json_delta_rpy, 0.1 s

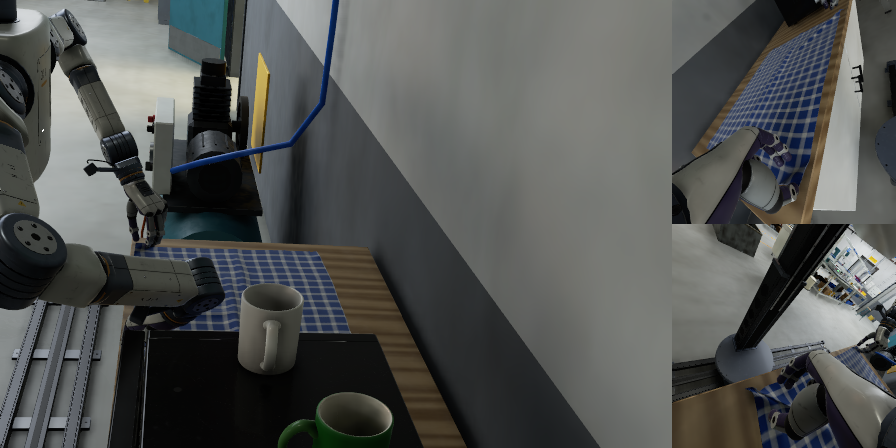R 329 -286 54, 0 -1 -100, -64 77 -1, 37, tips 15 21 124, 23 73 126, 6 72 125, -10 40 66, -21 39 60. L 309 302 31, 0 0 -100, -70 71 0, 30, tips 15 -25 124, 24 -70 125, 7 -70 125, -10 -41 66, -21 -39 60. Base. Camera 337 -1546 860, 21 90 -38, 98 -18 12

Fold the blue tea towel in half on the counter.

{"left": {"position": {"x": 0.1, "y": 0.4, "z": 1.5}, "grip": 0.38}}
